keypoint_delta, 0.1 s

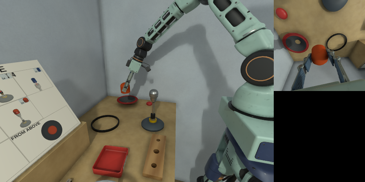R -73 266 789, -41 91 4, -6 2 -100, 59. Base. Camera 455, 0 35 94, 100 1 0

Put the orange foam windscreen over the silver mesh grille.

R539472476490502473512498489 B500500500
